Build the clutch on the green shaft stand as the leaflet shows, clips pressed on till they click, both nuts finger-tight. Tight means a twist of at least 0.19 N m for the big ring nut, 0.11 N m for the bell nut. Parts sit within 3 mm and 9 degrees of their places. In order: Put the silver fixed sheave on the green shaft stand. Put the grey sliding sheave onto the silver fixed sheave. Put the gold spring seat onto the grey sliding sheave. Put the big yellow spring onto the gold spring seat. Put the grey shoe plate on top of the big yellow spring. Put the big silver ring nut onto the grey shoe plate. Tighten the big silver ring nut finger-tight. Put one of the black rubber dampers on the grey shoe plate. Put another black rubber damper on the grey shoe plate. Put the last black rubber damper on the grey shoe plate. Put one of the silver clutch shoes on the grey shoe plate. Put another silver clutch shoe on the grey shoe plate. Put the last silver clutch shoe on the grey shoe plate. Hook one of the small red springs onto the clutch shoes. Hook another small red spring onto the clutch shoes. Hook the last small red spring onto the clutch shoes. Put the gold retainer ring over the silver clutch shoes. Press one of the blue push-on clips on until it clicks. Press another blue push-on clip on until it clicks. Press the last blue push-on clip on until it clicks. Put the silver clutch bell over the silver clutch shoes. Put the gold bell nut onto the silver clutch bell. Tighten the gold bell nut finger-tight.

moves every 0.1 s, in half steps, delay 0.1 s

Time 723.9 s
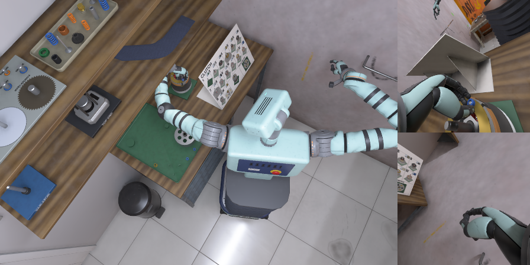C569 R647796436501597526503474597000t528565580i524592602m504534554e687759340 L453847468500600500401500486010t513474604i520449605m505454605e439809397

Lt501488496i499506498
Lt501488496i499506498
Lt501493498
Lt501498500i500502500m501500501
L501502497t501499500i500502500
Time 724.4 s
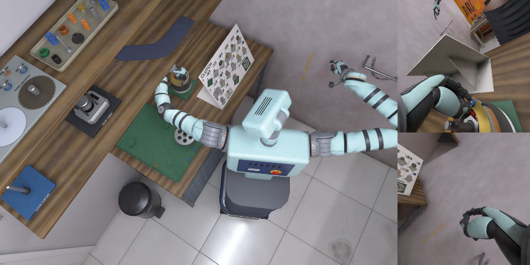C569 R647796436501597526503474597000t528565580i524592602m504534554e687759340 L453847468500600500401500486000t513467603i519453605m505458603e439809397

L501504497t501497499i500503499
L501508497t500496499m500501500
L499510498t500495498m500501499
Lt500493498i499503499
Lt501492497i499504499m500502499
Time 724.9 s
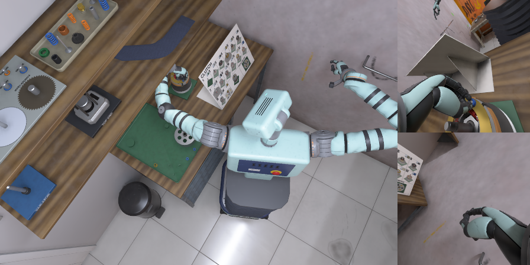C569 R647796436501597526503474597000t528565580i524592602m504534554e687760340 L453847468500600500401500486000t513467603i520454604m505458603e439810397

Lt501491497
Lt501490496i499505498
Lm499503498
Lt501488495i499506498
Lt501487495m499504498
L499502498t501487494i498507497
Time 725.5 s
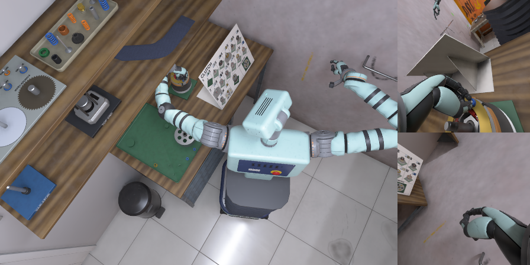C569 R647796436501597526503474597000t528565580i524592602m504534554e687760340 L453847468500600500401500486000t513467603i520454605m504460602e439810397

L499498498t501486494
L499496498t501491496i499504498m500498500
Lt500501500i500498500m501491502
Lt500508502i501493501m501486503
Lt500509502i501492501
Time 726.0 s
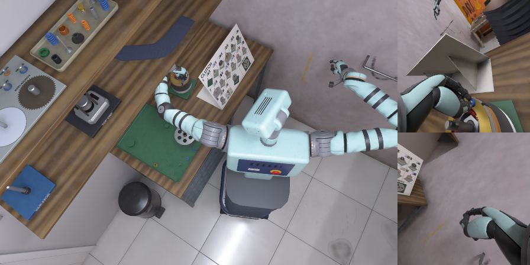C569 R647796436501597526503474597000t528565580i524592602m504534554e687759340 L453847468500600499401500486002t513467603i519453604m505453604e439809397

Lt500510502i501492501
Lt500508501i500497500
Lt500502500
Lt500499500i500501500
hold
hold
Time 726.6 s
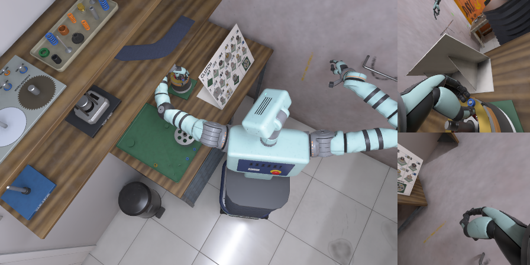C569 R647796436501597526503474597000t528565580i524592602m504534554e687759340 L453847468500600499401500486017t513476605i520446605m505447605e439809397

L502502496
L503506498t500496500i500503500m500503500
Lt500494500i500505500m500505500
Lt500499500i500505500m500505500
Li500506500m500505500
Li500500499m500505500
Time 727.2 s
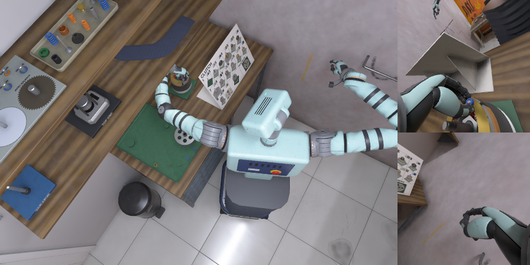C569 R647796436501597526503474597000t528565580i524592602m504534554e687759340 L453848468500600500401500486011t512474605i520450606m505451605e439810397

L501498497m500505500
Lt500496499i499503499m500501499
Lt501492498i499506499m500501498
hold
Li499504499
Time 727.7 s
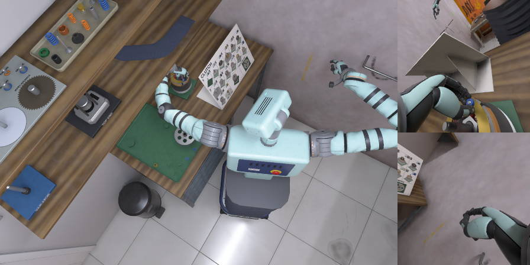C569 R647796436501597526503474597000t528565580i524592602m504534554e687759340 L453848468500600500401500486009t512474605i521451606m505453605e439810397

L501498497t501494499
hold
L501494497
L501492497
L501492497
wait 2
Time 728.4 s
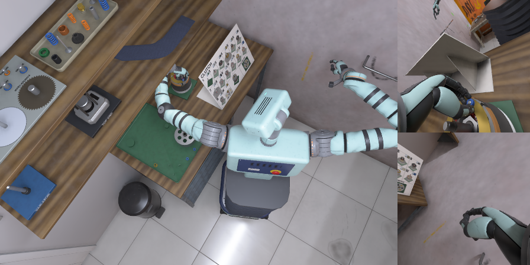C569 R647796436501597526503474597000t528565580i524592602m504534554e687759340 L453848468500600499401500486009t512474605i520451606m505453605e439810396

Lt501495499m500501500
Lt500498500i500501500
Lt500501500i500499500m500499500
Lt500501500i500499500m500498500
Lt500502500i500498500m500497500
Lt500503500i500497500m500497500
Lt500505500i500494500m500494500
Lt501502499m500494500
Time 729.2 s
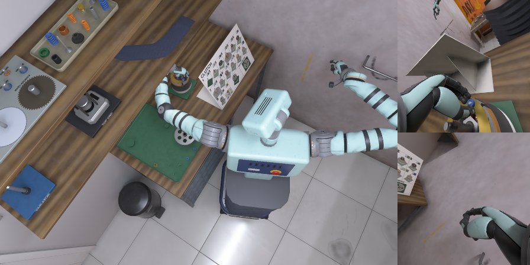C569 R647796436501597526503474597000t528565580i524592602m504534554e687759340 L453847468500600500401500486017t512478605i520447606m505449605e439810396

Lt501500499i500497499
hold
L501494494t500499500
L503478479
L503464457500498500500t500502500i500498500m500497500
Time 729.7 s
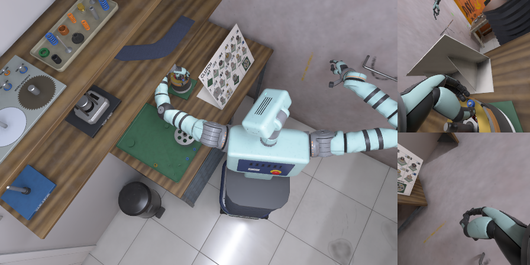C569 R647796436501597526503474597000t528565580i524592602m504534554e687759340 L454846466500600500401500486021t513478605i520444605m505445605e437809394

L503464428500496500500e459492431
L503472404m500497500
L506476393499496498500
L506476393499496498500
L506476393497496499500e474482397
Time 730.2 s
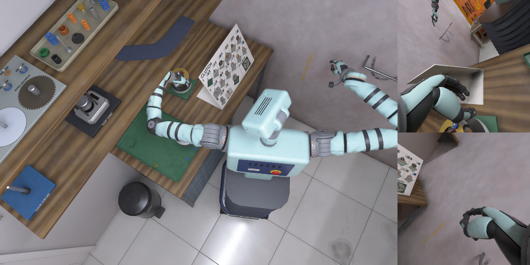C569 R647796436501597526503474597000t528565580i524592602m504534554e687759340 L454838442499600501402499482025t513480604i520442605m505441605e425804369

L507478395e485490402
L507480395498496497500e493496399
L506484393498496497500e502504398
L506498393497492499500e512516396
L505516396497488499500e524526392
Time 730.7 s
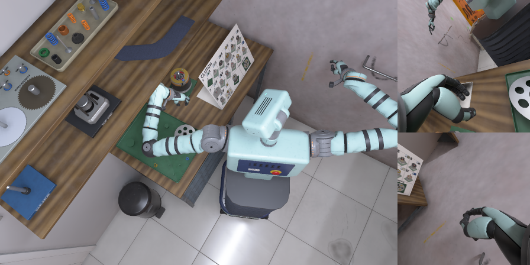C569 R647796436501597526503474597000t528565580i524592602m504534554e687760340 L455835414500600501403500477025t513480604i520442605m505441605e424806341

L505536403497486499500e537536393
L506550407497484499500e551542396
L505558410497482499500
L504560413499480498500
L504560413499480498500
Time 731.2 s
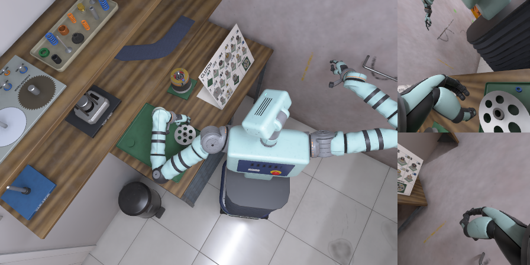C569 R647796436501597526503474597000t528565580i524592602m504534554e687760340 L456849388500600501408501462026t513480604i520442605m505441605e440817311

L504560413498482501500
L506560415498482501500e605528423
L504560416497480499500e611526436
L504560416497480499500
L504560420500482500500
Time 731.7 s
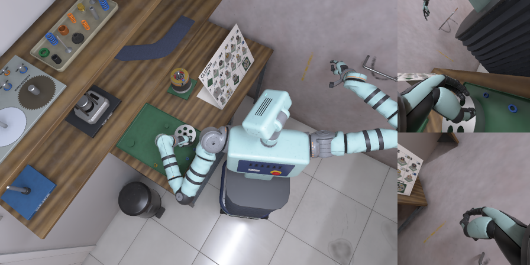C569 R647796436501597526503474597000t528565580i524592602m504534554e687760340 L457866365501600500416501445026t513480604i520442605m505441605e469824291

L503558436500486500500
L501552454498490501500
L502530477
L501508494
hold
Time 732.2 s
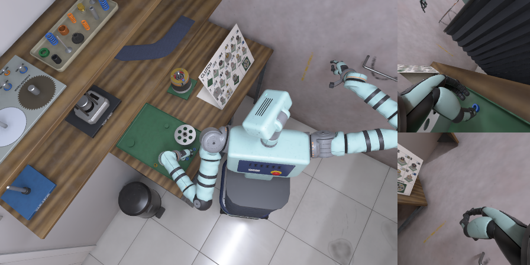C569 R647796436501597526503474597000t528565580i524592602m504534554e687760340 L458877354500600501421501439026t513480604i520442605m505441605e483826287

hold
hold
hold
L497498502
L495498503
hold
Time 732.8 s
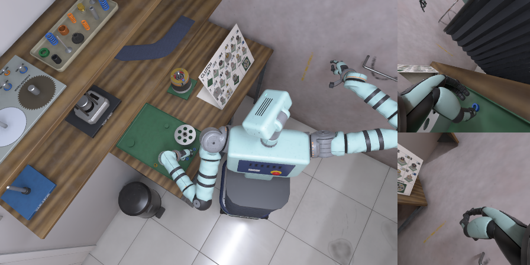C569 R647796436501597526503474597000t528565580i524592602m504534554e687760340 L457877354500600500421500439026t513480604i520442605m505441605e482826288

hold
hold
L498512501e506514508
L497524499497500499500e508520512
L497526499
L498520501
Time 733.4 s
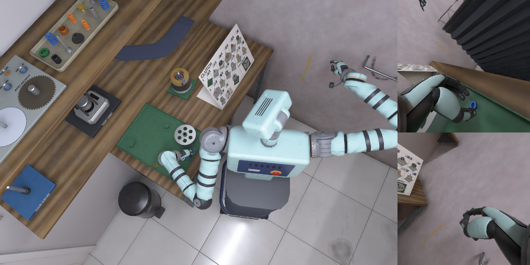C569 R647796436501597526503474596000t528565580i524592602m504534554e687760340 L457881354500600499421500439026t513480604i520442605m505441605e484829290

L500510500
L500502500
hold
Lt500497500i500502500m500502500
Lt500495500i500504500m500505500
Lt500495500
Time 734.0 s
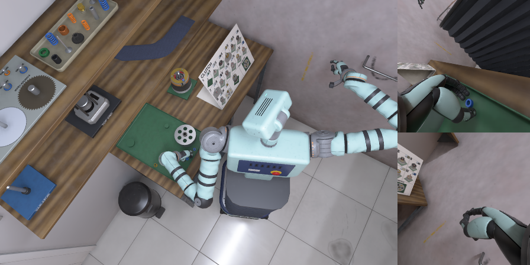C569 R647796436501597526503474597000t528565580i524592602m504534554e687760340 L457883354500600499421500439024t513479604i520443605m505442605e484830290

Lt500495500i500504500m500505500
Lt500496500i500504500m500505500
Lt500496500i500504500m500505500
Lt500496500i500504500m500505500
Lt500500499i500505500m500505500
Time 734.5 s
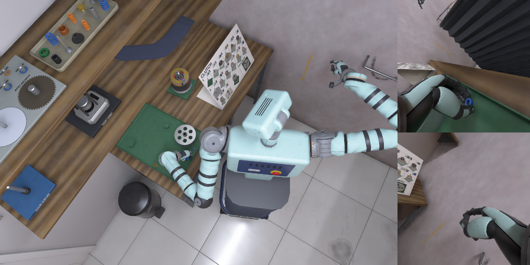C569 R647796436501597526503474597000t528565580i524592602m504534554e687760340 L457883354500600499421500439012t513473605i520449605m505450605e484830290

Lt500498499i499500500m500501499
L498496501t500493498i499501499m500502498
L498476501m500501499
L498456504
L495448518502498499500
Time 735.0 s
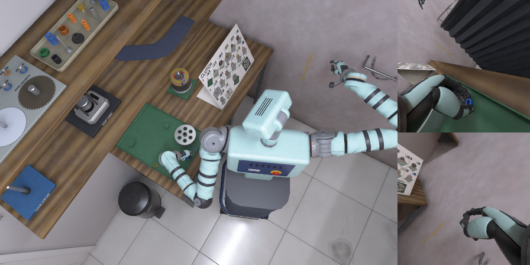C569 R647796436501597526503474597000t528565580i524592602m504534554e687760340 L457880355500600499421500439010t513472604i520449605m506450605e482827288

L493450536502496499500m499503499
L487458564500496500500i500503500e443506523
L482466589500496500500e428520541
L480472600500494500500e420522556
L481472602502492499500e421520565
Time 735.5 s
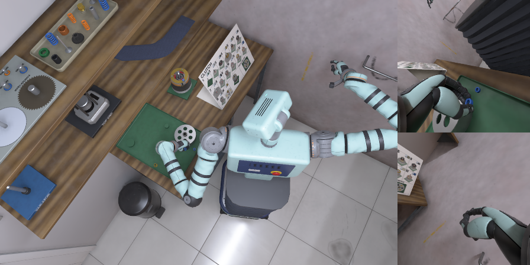C569 R647796436501597526503474596000t528565580i524592602m504534554e687760340 L454868371500600499423499436010t513472604i520449606m505450605e464829297

L480472600502492499500e423516573
L481472602503494501500e430514578
L481470602501494502500e434510585
L479470603501492502500
L479472603503492501500
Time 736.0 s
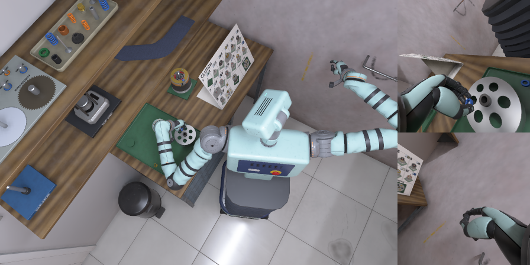C569 R647796436501597526503474597000t528565580i524592602m504534554e687760340 L449861399500600499427499431010t513472604i520449606m505450605e444831319

L481472602503494501500
L481472602503494501500e461496596
L480470600503494501500e471494597
L480470600501494502500e476490598
L481470602501492502500
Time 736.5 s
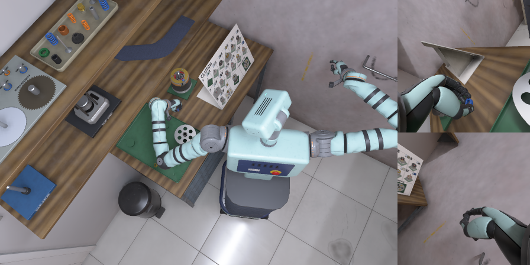C569 R647796436501597526503474597000t528565580i524592602m504534554e687760340 L444855424501600499431500428010t513472604i520449606m505450605e435829340

L483472600503492501500
L482470599503494501500
L480470600501494502500e502480600
L480470600501492502500e512480600
L482470599503492501500t501496499i499503498
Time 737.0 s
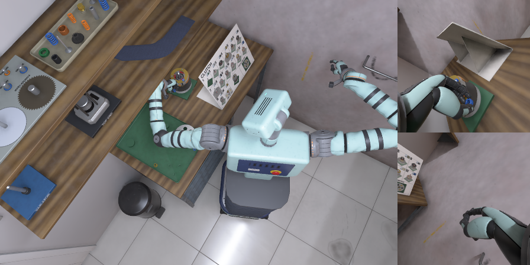C569 R647797436501597526503474597000t528565580i524592602m504534554e687760340 L439847455501600498436499423010t512472604i521449606m505450605e433822374

L484474595504494502500
L488492573502496503500
L492508546501496502500
L496510522
hold
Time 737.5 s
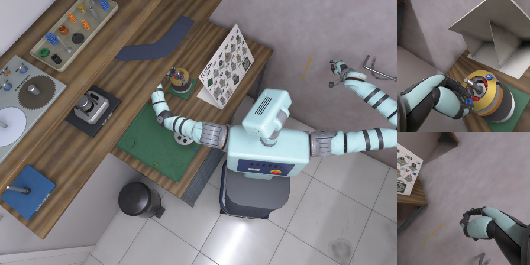C569 R647796436501597526503474597000t528565580i524592602m504534554e687759340 L435844475501600499440500420010t513472604i520450605m505451605e438817391

hold
hold
L502498499
hold
L503498498
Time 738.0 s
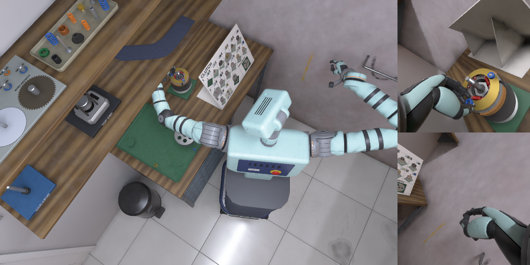C569 R647796436501597526503474597000t528565580i524592602m504534554e687759340 L435845475500600499440500420010t513472604i520450605m505451605e438817391

hold
hold
hold
L501498497503500501500
hold
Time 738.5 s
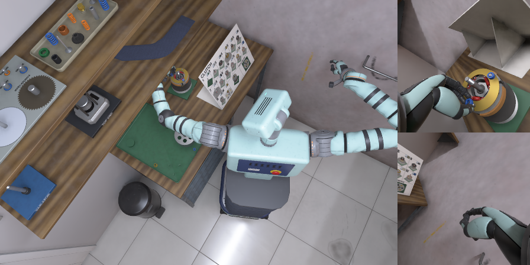C569 R647796436501597526503474597000t528565580i524592602m504534554e687759340 L436845475500600500440500420010t513472604i520450605m505451605e438817390

L498498497
hold
L501502497t499496499
L502506499
hold
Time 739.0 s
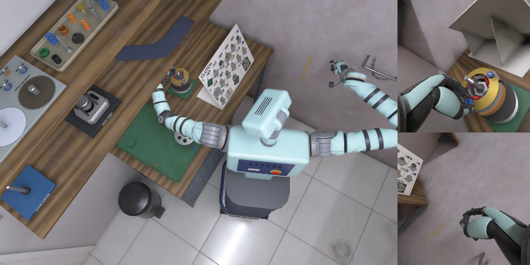C569 R647796436501597526503474597000t528565580i524592602m504534554e687759340 L435846475500600501440500420010t512472604i520450605m505451605e438818390

hold
L501498497
hold
hold
L501492497
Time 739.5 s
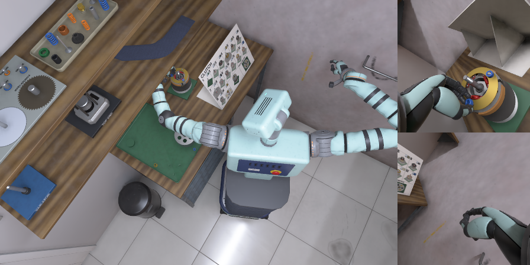C569 R647796436501597526503474597000t528565580i524592602m504534554e687760340 L435846475500600500440500420010t512472604i520450604m505450605e438818390

L501486497
hold
hold
hold
Lt501495499i499502500m501503498
hold
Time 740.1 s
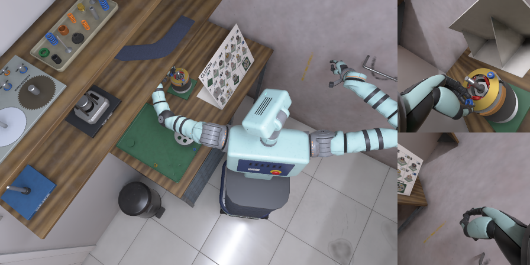C569 R647796436501597526503474597000t528565580i524592602m504534554e687759340 L435845475500600501440500420010t512472604i520450605m505451605e438817390

L501494497
hold
hold
hold
L502500499
L502502499498500501500
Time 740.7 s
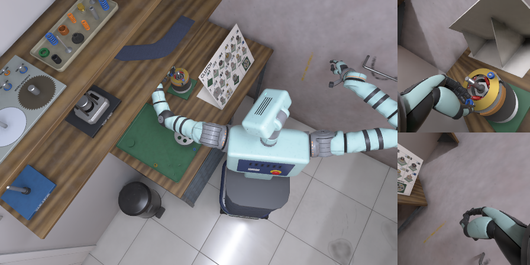C569 R647796436501597526503474597000t528565580i524592602m504534554e687759340 L435845475500600501440500420010t512473605i519450605m506451605e438817390

hold
L502498499
L502502499
L501504497
L501502497
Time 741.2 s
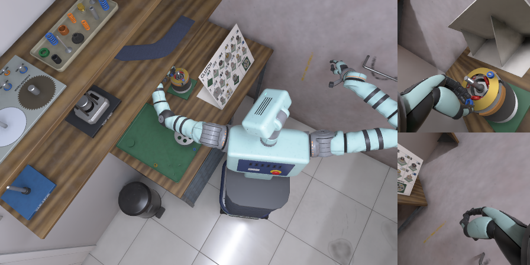C569 R647796436501597526503474597000t528565580i524592602m504534554e687759340 L436846475500600500440500420010t512473605i519450605m506451605e438818390

hold
hold
hold
L501500497t502489496i500505498m499505498
L501502497t502481493i499508497m499508496
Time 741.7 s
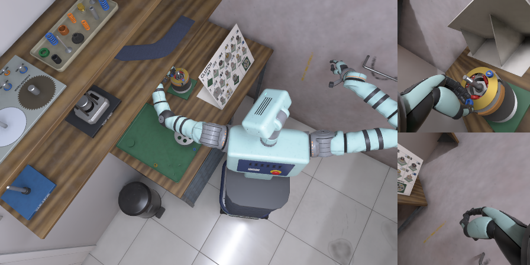C569 R647796436501597526503474597000t528565580i524592602m504534554e687759340 L436847475500600500440499420010t512473605i519450605m506451605e439818390

L501504497t503476490i498511496m499511495
L501506497
L502508499t503478491
L502508499
Lm499511494
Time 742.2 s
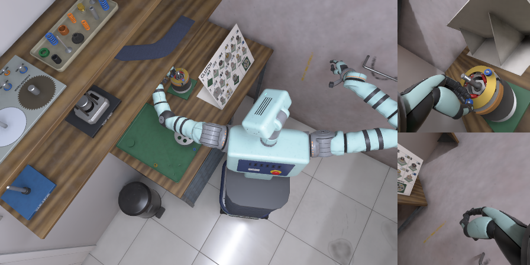C569 R647796436501597526503474597000t528565580i524592602m504534554e687760340 L435848475500600500440500420005t513470604i519452604m506452604e439819390

Lt502479491m499511495
hold
hold
L501502497t501484494i499506498m499508497
L499498498t501487495i500505498m500506497
L500494500t501489497i500504499m500505498
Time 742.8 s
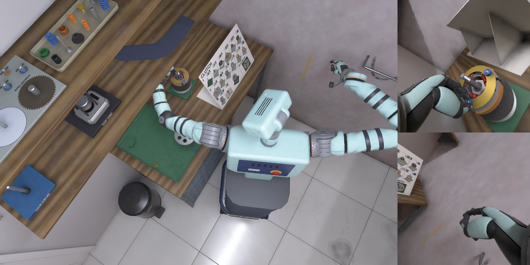C569 R647796436501597526503474597000t528565580i524592602m504534554e687760340 L435848475500600500440500420005t513469604i520451605m505452605e439819390

L502492499t500496499i500501500m500502499
L501492497m500502499
Li499502499m500503499
Lt500495499
hold
Lt500496499m500503499
Lt500498499i500501500m500501500
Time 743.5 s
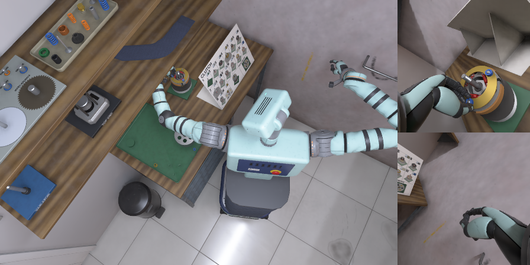C569 R647796436501597526503474597000t528565580i524592602m504534554e687759340 L435848475500600500440500420008t513471605i520450605m505451605e439818390

Lt500499499i499500500m500499500
Lt500500499i500499500m500498500
Lt500501500i500499500
Lt500502500i500498500m500498500
Lt500504500i500496500m500495500
hold
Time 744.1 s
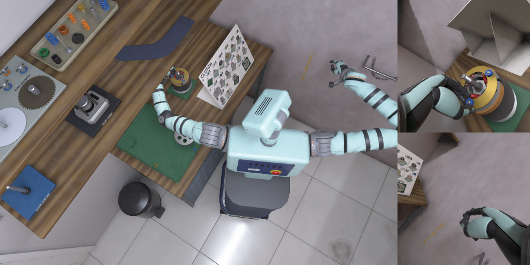C569 R647796436501597526503474597000t528565580i524592602m504534554e687759340 L435848475500600500440500420015t513474605i520446606m505447606e439818390

Li500498500
hold
L501492497
L503468493m500500499
L506448484t500502500i500498499m500498499
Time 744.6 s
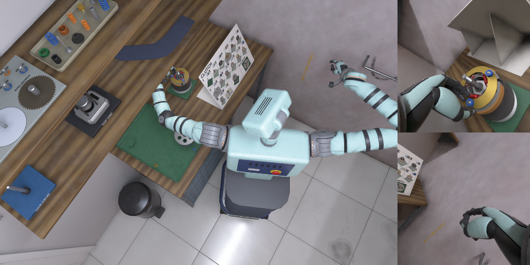C569 R647796436501597526503474597000t528565580i524592602m504534554e687759340 L436845475500600500440500420020t513477604i520444606m505444606e438817390

L515462454t500503500i500497500m500497500
L524486424t500503500e476520427
L527506407
L529522403
L531526402
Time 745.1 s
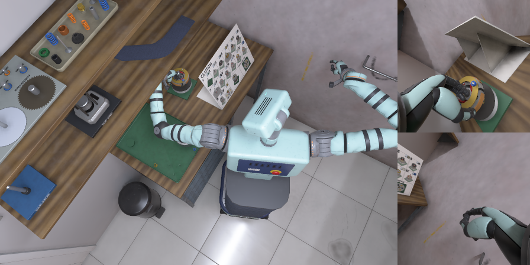C569 R647796436501597526503474597000t528565580i524592602m504534554e687759340 L441843456499600501440500420026t513480604i520441606m505442606e432821370

L531526402e503530404
L531528402e512530406
L531528402e516526405
L531528402e522524403
L531526402e529520403
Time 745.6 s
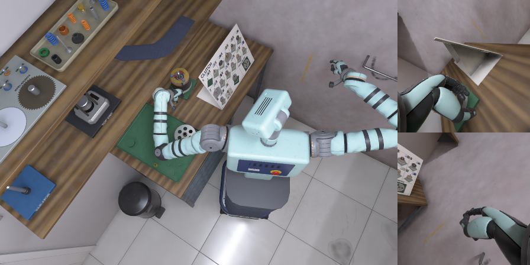C569 R647796436501597526503474597000t528565580i524592602m504534554e687760340 L449850432499600501440500420026t513480604i520441606m505441606e433828348

L530526401e537518403
L530528401
L531528402
L529526403
L529526403e577506406
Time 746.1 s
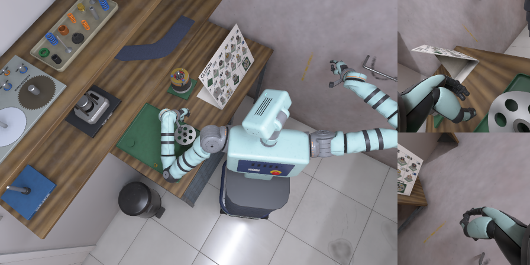C569 R647796436501597526503474597000t528565580i524592602m504534554e687760340 L458859403499600501440500420026t513480604i520441606m505441606e448832316

L531528402
L531528402499500498500
L529528403e602482418
L528532405e610482431
L526538413
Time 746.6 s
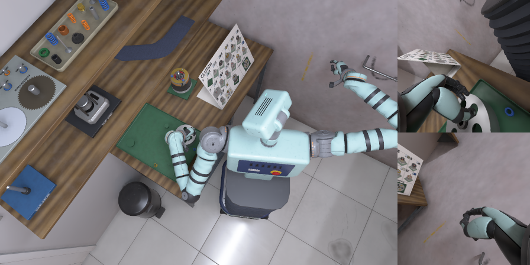C569 R647796436501597526503474597000t528565580i524592602m504534554e687760340 L466867376500600501440500420026t513480604i520441606m505441606e475830292

L517548443
L508554473
L501536490
hold
hold
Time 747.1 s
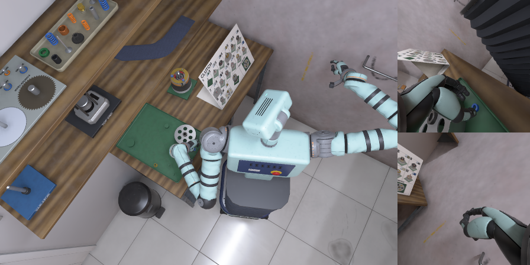C569 R647796436501597526503474597000t528565580i524592602m504534554e687760340 L468877368500600500440500420026t513480604i520441606m505441606e488830289

L500498500
L500500500
L497512502e506512508
L495524503500502500500e506516513
L495528503e506516513
L496522501e508512509
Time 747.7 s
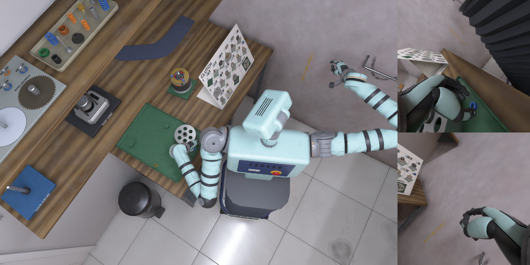C569 R647796436501597526503474596000t528565580i524592602m504534554e687760340 L468881369500600500439500421026t513480604i520441606m505441606e489833291

L500512500
hold
hold
Lt500497500i500504500m500503500
Lt500494500i500506500m500505500
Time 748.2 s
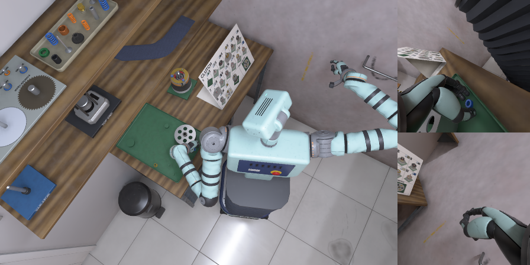C569 R647796436501597526503474597000t528565580i524592602m504534554e687760340 L468883369500600500439500421025t513479604i520442606m505442606e490834292

Li500506500m500506500
L497500499t500495500i500507500m500506500
Lt500496500i500507500m500506500
Lt500496500i500507500m500506500
Lt500501500i500508499m500501499
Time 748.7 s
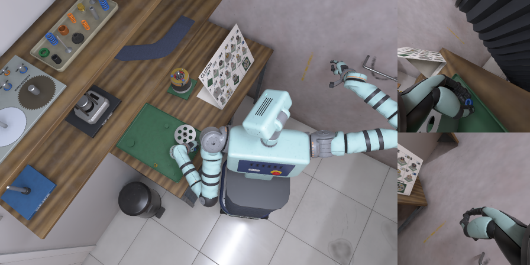C569 R647796436501597526503474597000t528565580i524592602m504534554e687760340 L468883369500600500439500421011t513474605i520450606m505450606e490834292

Lt500496499i499504499m500502499
Lt501492498i499503498m500502498
hold
Lt501491498i499503499m500503499
Lt501493498i499504499
